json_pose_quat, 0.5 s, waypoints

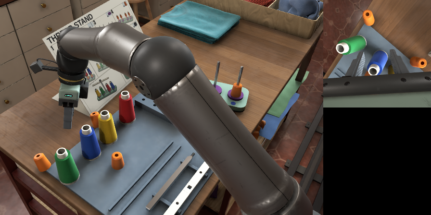R 665 -9 149, 3 28 -96, 69 -70 -18, 52. Base. Camera 103 335 762, 42 -60 -68, -81 -59 1
{"arm": {"position": [0.665, -0.009, 0.149], "rotation": [0.125, -0.920, -0.365, -0.068], "gripper": 0.052}, "base": [0.000, 0.000, 0.000]}

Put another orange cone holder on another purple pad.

{"arm": {"position": [0.712, 0.085, 0.079], "rotation": [0.128, -0.922, -0.365, -0.036]}}
